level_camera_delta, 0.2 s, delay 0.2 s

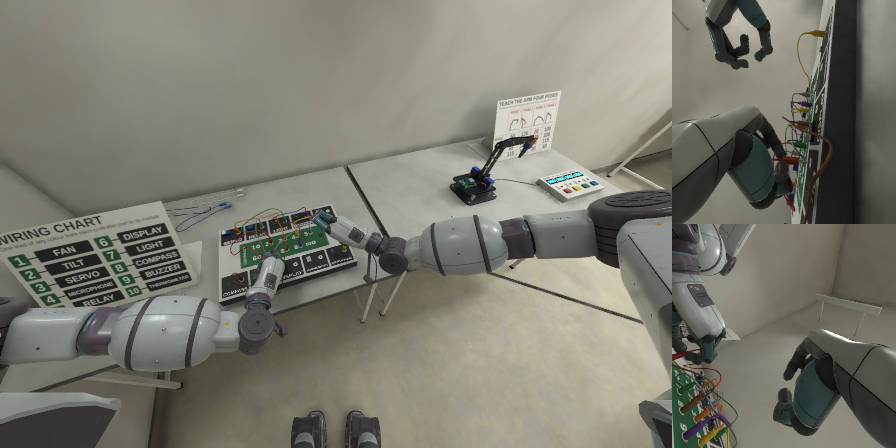R -55 539 448, -68 33 65, -53 -84 -13, 6, tips 24 39 133, 26 77 135, 9 54 93. L -245 654 368, -56 52 64, -48 43 -77, 0, tips 23 -44 133, 27 -70 136, 9 -56 78. Base. Head 0 51. Camera 740, 0 78 63, 100 0 0

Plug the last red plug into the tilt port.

R500500500500500500501t500500500i500500500m500500500 L502507499500500500500t501495498i501506497m500501501 B500500500 E500499
